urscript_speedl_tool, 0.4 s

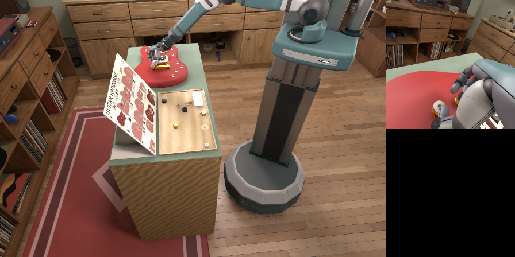R -251 793 1291, -31 92 -24, -63 -1 78, 19, tips 20 21 105, 17 67 108, 6 43 74. Base. Camera 1728, -2 72 69, 100 2 0

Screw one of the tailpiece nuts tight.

speedl(in_tool([0.005, 0.002, -0.019, 0.00, 0.00, 0.00]), a=5)
rq_move(217)
set_thumb([-0.011, 0.010, 0.003])
set_index([0.000, 0.000, 0.000])
set_middle([0.000, 0.000, 0.000])
set_base([0.000, 0.000, 0.000])
